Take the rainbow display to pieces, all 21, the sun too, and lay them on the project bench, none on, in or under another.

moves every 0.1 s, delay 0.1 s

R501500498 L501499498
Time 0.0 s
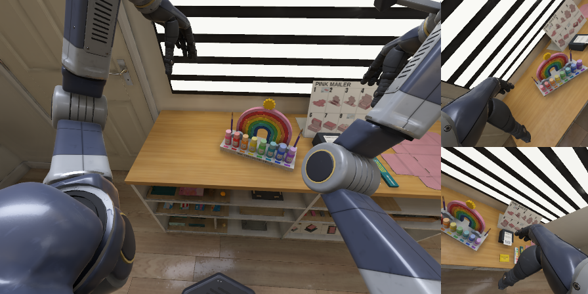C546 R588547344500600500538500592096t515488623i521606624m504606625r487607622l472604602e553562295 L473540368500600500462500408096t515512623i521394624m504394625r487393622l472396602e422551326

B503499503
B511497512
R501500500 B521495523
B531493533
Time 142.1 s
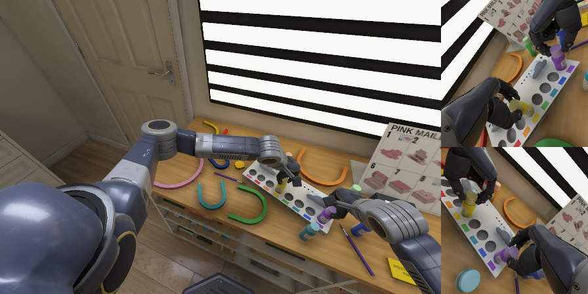C546 R592637311500600500534500594019t514529624i524564626m506563625r490540561l479540555e613605215 L560637340500600500410500456019t515469623i524436625m505435625r490460560l479460554e457579333

Rt502517495i499489496m500493497r500500497l500500498 Lt501481494m501510496l500500498
R500499499t502514496i499491497m500495498l500500498 L499498500t501483495i498510497m500509497r499499498l500499498
R499491499t502513497r500501498l500500498 L499491499t501483495i498509497r499499498
R499482500i498492498l500501498 L499481499t501483495m500508497l500499499
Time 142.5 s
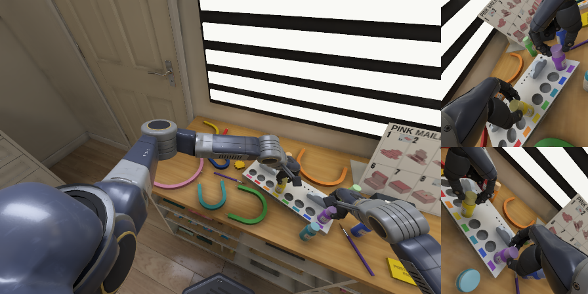C546 R592637311500600500534500594020t514528624i525564625m506563625r490540558l479541553e613605215 L560637340500600500410500456020t515471624i524436625m506435625r490459557l479460552e457578333

R500473500t502514496 L499472499500498499500t501484495r500499499l500499499
R504470500t502515496r499501499l500501499e512484510 L502468502500496499500t501482495r500498499e504483504
R522479503t502517495i498490497m500494498e511484502 L513474515500492500500t502479493i498510497m500510496e517483502
R541492506t502519494i498489496m500493497r500501499e506489494 L526483529500489500500t502476491i497512496m500512495e531488499
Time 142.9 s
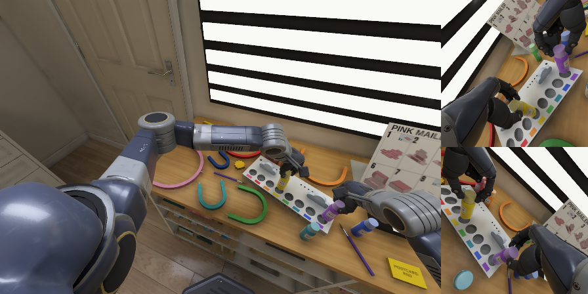C546 R595626311500600500534500594020t514528624i524564626m506563625r490541557l478542551e617600218 L561625342501600500412501452020t515471624i524437625m506435625r490457556l478458551e458573334

R551504507t503520494r500502499e503494491 L534494537500488500500t503475491i497513496e539494496
R548512506m499492497e501498492 L535502539500489500500e543499492
R532520503i498488497e497504494 L534509539500488500500e546502488
R515525501t503521493e493510495 L530515536501488499500t502476491e546504484
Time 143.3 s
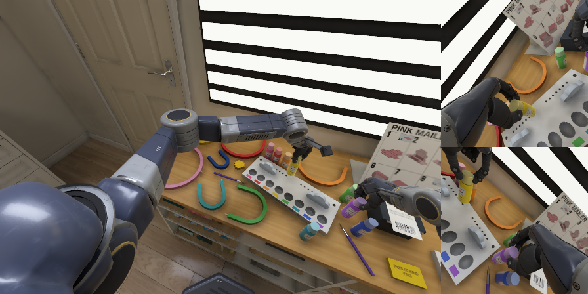C546 R614629315500600500534500594019t514529624i524564625m506563625r490543556l478542551e618597215 L575624358500600499422499437019t516470624i524436625m506435625r490457556l478458551e473570333

R503524500e493511497 L519523522501491499500
R499519499t502516495i498491497m500494497 L507529509501493499500t502478492i498512496m500511496
R498511499t501505499i499497499m500498499 L500528503
Rt500499500i500501500m500501500 L498521501t501484495i498509497m500508497
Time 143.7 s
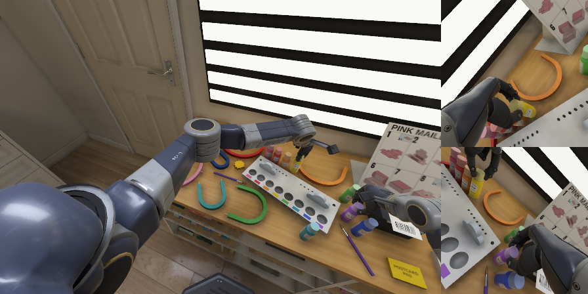C546 R617639315500600500534500594020t514529624i524564626m506563625r490543556l478542551e615601213 L582634366500600499431500428019t516470624i524436625m506435625r490457556l478458551e487573328

R498501499t500498500i500502500m500502500 L498512499t500494499i499503499m500503499
Rt500497500i500503500m500503500 L499505499t500501500i500499500m500499500
Rt500496500i500504500m500504500 Lt500502500i500498500m500498500
Rt501494500i500507499m500507500r500498503l500498504 L499500499t500503500i500497500m500497500
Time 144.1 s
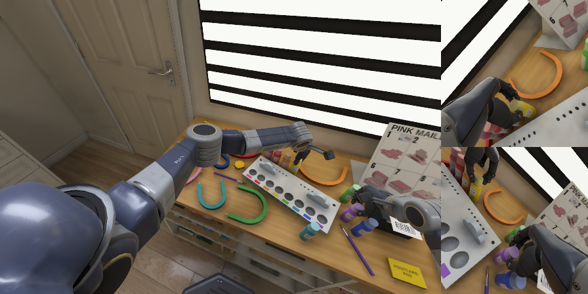C546 R617639315500600500534500594026t514526624i524567626m506566625r490543556l478542551e615602213 L582639367501600500431500428023t515472624i524435625m506434625r490457556l478458551e488577327

R499499500i500505499r500497504l500499503 Lt500503500i500496500m500496500
Rt501498500r500499505l501498506 Lt500506500i500494500m500494500r500502504l500501504
Rm501501500r500499503l500499503 Lm500496500l500501503
Rl500500503 Lt500503500r500502507l501502506
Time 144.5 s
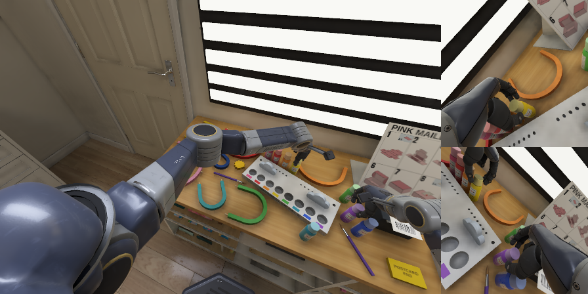C546 R617639315500600500534500594036t515521624i524573625m506572625r490541561l479540556e615602213 L582639367501600500431500428033t515477624i524429625m506428625r490458558l478459553e488577326

Rr500500502l500500502 L498499499r500500504l500500503
Rr500500502 Lr500500504l500500503
Rr500500502 L497499500l500500502
Rr500500502l501500501 Lr500500502
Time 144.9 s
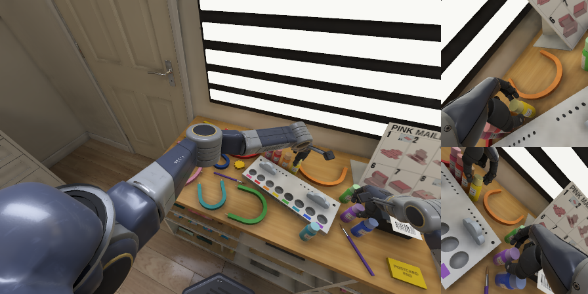C546 R617639315500600500534500594036t515521624i524573625m507572625r490540563l478539558e615602213 L582639367501600500431500428036t515479624i524428625m506428625r490459564l478460557e488577327

Rr500500502
Rr500500502 Lr500501501l501500501
R499494499t500497500i500503500m500503500l500500501 L499494499t500503500i500497500m500497500r500501501
R499486499 L499486499
R498478500501498498500 L495480500501501500500l500501501
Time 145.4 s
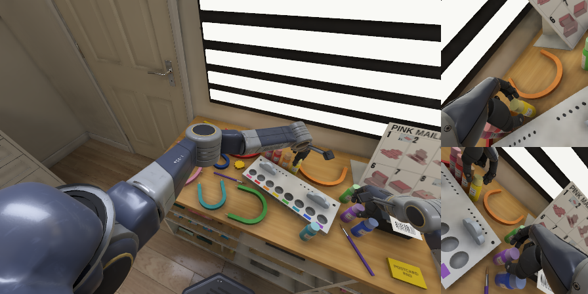C546 R617639315500600500534500594037t515521624i524573625m507573625r490540566l479539559e615602213 L582638367501600500431500428037t515479624i524427625m506427625r490460566l479460559e487576327

R497474500501495494500 L487478503503504500500
R492477499502491491500t500492500i500508500m500509500 L477477508506507500500e473489513
R484484499502488489500t500483500i500516500m500517500 L466477512509511500500e459490515
R480492499503487488500t500477500i500523500m500523500 L458478514510514500500e451492514
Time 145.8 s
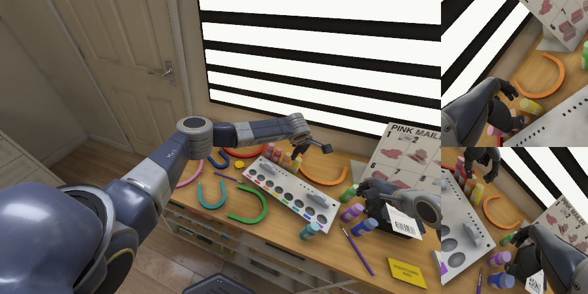C546 R616629315507600502527496596045t515517624i524577625m507577625r490540566l479539560e617598213 L577629369501600505427504432042t515482624i524425625m506425625r490460566l479461560e480572331

R481498499503487488500t500478499i500518500m500521500 L456478514510515501500e450493510
R483503499503486488500e499500493 L456480512511514501500t500508500i500492500m500492500e451494506
R483505499503486487500i500504500e499500493 L457482509511514500500t500517500i500483500m500483500e450495502
R481506498503486487500i500503500 L455485504510515500500t500523500i500477500m500477500
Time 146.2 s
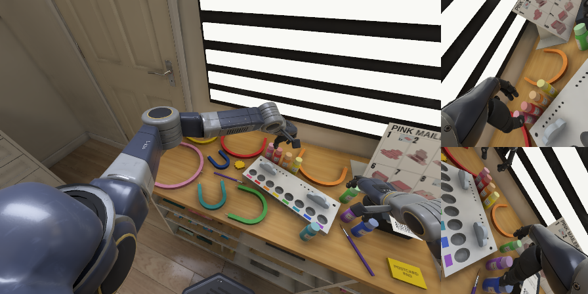C546 R609628315524597510505488599096t515490624i524602625m507603625r490540566l479539560e617598210 L559620375502598521414513450045t515483624i524423625m506423625r490460566l479461560e458569335

R479507498503486487500 L454487500510515501500t500522499i500480499m500479499
R478508498503486487500 L454490496511514501500m500487499
R477510498503486487500 L454494492510514500500i500495499m500494500e451498486
R478511498503486488500 L455497489510514500500
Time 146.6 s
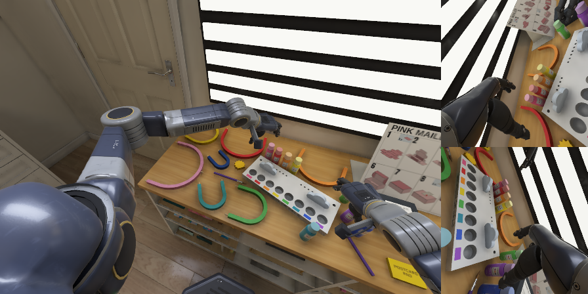C546 R601631315539589522481485597096t515489623i524603625m507605625r490540566l479539560e616600207 L540614376508593536405518473096t515510624i524397625m506397625r490460566l479461560e435569332

R478510499502486488500 L455499486510514501500
R480509499502486487500 L459502484510515501500
R482509499503486487500 L466506484510515500500
R485509499503486487500 L476510484510514500500e473509478
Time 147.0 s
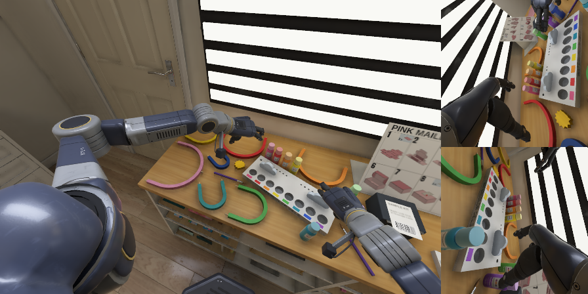C546 R593635315550580535459487590096t515489623i524602625m507605625r490540566l479539560e614601205 L522613371516586548402520497096t515511623i524396625m506395625r490460566l479461560e414569322

R486509499503486488500 L486513485511514501500e484511484
R488512501503486488500 L497517486511515501500e493518489
R488516504503486488500 L506519488511515501500
R493516507502487489500 L514522489511514500500
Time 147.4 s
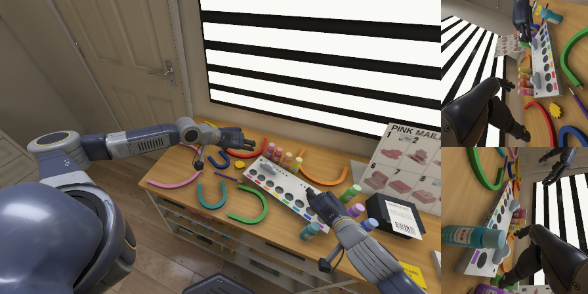C546 R587639316555567550438492578096t515489623i524602625m507605625r490540566l479539560e614602203 L516619365527578556404518522096t515511623i524396624m506395625r490460566l479461560e406575314

R501514508502489490500 L521525490511514500500
R506509506502492493500 L528527490511514501500
R504504502 L534528490511515501500e527528507
L537529491511515500500e531529506
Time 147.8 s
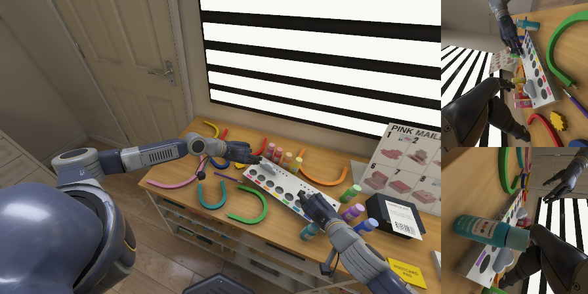C546 R586644320555557561426500567096t515489623i524602625m507605625r490540566l479539560e614601204 L525629361539569561411512544096t515511623i524396624m506395625r490460566l479461560e411588313

R500499499500500500500 L537529491511514500500
L531526492510512500500
L522519494507509500500
L513511495504506500500
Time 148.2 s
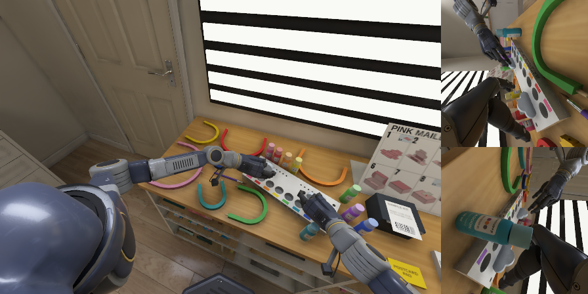C546 R586645320555557561425500566096t515489623i524602625m507605625r490540566l479539560e614601204 L541642358552559562422503562096t515511623i524396624m506395625r490460566l479461560e424600315

hold
L500500499
hold
hold
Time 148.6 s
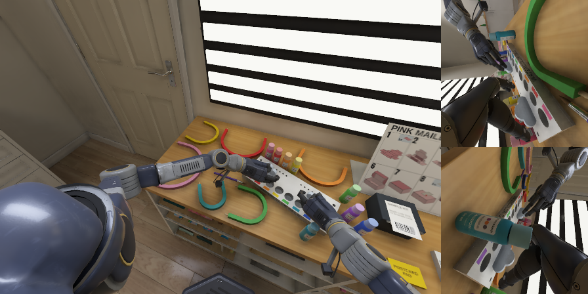C546 R586645320555557561425500567096t515489623i524602625m507605625r490540566l479539560e614601204 L544645357555557561425501567096t515511623i524396624m506395625r490460566l479461560e428604314

hold
L500499500
R500500500 L501499500
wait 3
R503503503 L503503503
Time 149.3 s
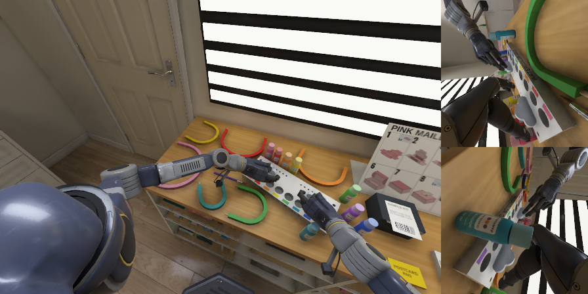C546 R586645320555557561425500567096t515489623i524602625m507605625r490540566l479539560e614601204 L545645357555557561425501567096t515511623i524396624m506395625r490460566l479461560e428604315

R507507508 L507507508501500501500
R511511511 L511511511
R513512513t500507501i500498500m500495500 L512512514t500493501i500506501m500504500
R512511512t500514501i500490500m500488500 L511511512t500486501i500514501m500512500e518505504
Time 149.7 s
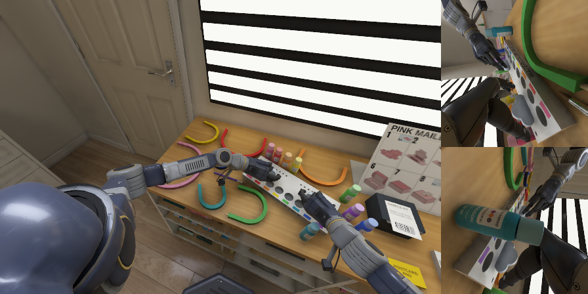C546 R589648323555557561425500567096t515489623i524602625m507605625r490540566l479539560e615601207 L548648360554557561425500567096t515511623i524396624m506395625r490460566l479461560e433605316

R508508509m500488500 L508509509e514502504
R504504504t500504500i500494499m500495500 L504504505t500496500i500504500m500504500e509501502
Rt500501500i500503499 Lt500501500i499498500m500504500e504501500
Rt501508501i499501501m500497500r500500499l500500499 Lt501492501i499503501m500502500l500500499
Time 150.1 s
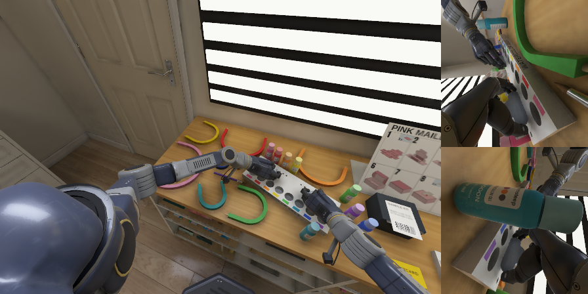C546 R593651327554557562425500566080t514499624i524594625m507594625r490540566l479539560e615602210 L551651365555557561426500567080t515501624i524406625m506405625r490460566l479461560e439606317

Rt501515501i499496501m500493500r500500497l500500497 Lt501485501i500507501m500506500r500500497l501500497
Rt501517501i499493502m500491500l501500497 Lt501481501i500510501m500507500
Ri500494501m500490500r500500497 Lr500500497l501499497
Ri500493501r500500497l501501498 Lr500500497l501499497
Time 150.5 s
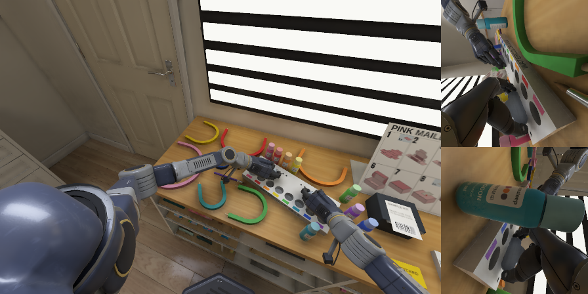C546 R593651327555557561425500567078t514502625i523596626m506595625r490540564l479540557e615602210 L551651365554557561425500567078t515499625i524406626m506406625r490460564l479461558e439606317

R500500500t502516500l500500498 Lt500483500m500508499
Rr500500497l500500498 Lr500500497l500500498
Ri499494500l500500498
R500499500r500501497l500501498 L500499499m500507500r500499497l500500498
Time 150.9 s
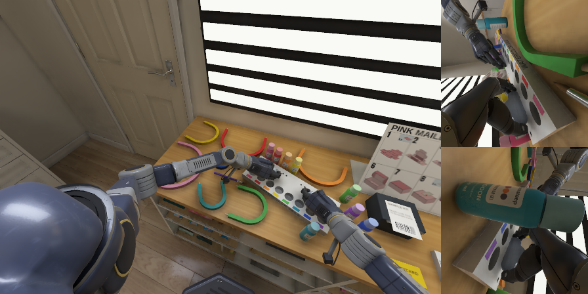C546 R593651327554557561425500566077t515502625i524595626m506594625r490540560l479540555e615602210 L551651365554557561425500567077t515499625i524407626m506406625r490460560l479460554e439606317

R500491500 L500492499
R499482500500501501500m500490500r500501498l500501498 L498482499
R499474500499503505500 L491473497496498501500r500499498l500499499
R499469500498505510500 L484469493491495502500
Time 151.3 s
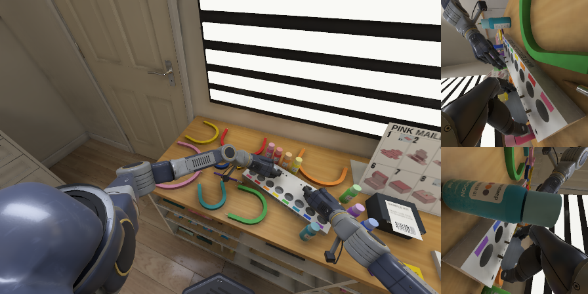C546 R593647327554558561426499567077t516502625i523595626m506594625r490541557l478541552e617599210 L551647364554558561425500566077t514499624i524407626m506406625r490459558l479460553e437604318

R500467500497508513500t499516500r499501499l500501499 L477468490487493502500e476467512
R500467500497509515500 L474468488484492503500r499499499l500499499
R500470495497509516500 L475469483483491503500
R501473490497509515500 L478472477483491503500
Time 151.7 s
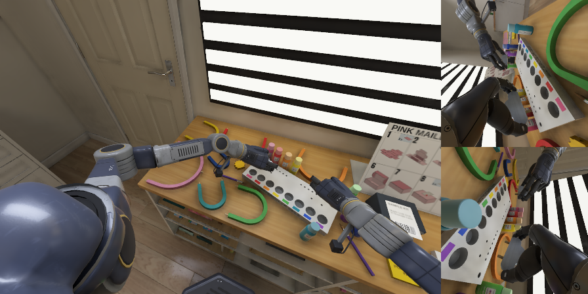C546 R593633327548571551436488576077t515502625i523595626m506594625r490542556l478542551e623587214 L541633360545571553418510557077t514499624i524407626m506406625r490458556l478459551e427591322

R502479485497509515500 L483478472484491503500e483468503
R502485482497509516500 L489484470485492502500e488470503
R503490480497509516500 L494489470485492502500
R504492480497509515500 L496492470484491503500
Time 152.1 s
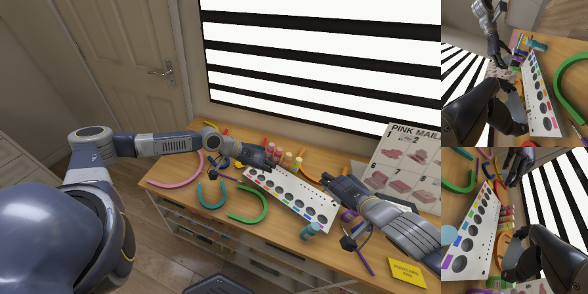C546 R594626320535584541451479584077t515502625i523595626m506594625r490542556l478542551e626579210 L534625347537584540411518543077t514499624i524407626m506406625r490458556l478459551e419576323

R504494478496510515500 L497494468484491503500
R503496475496510516500 L498495466484492503500e504477505
R504498473497509516500e495482474 L499496463483492503500e506478505
R504499472497509516500e494479473 L501497460483491503500e507484504
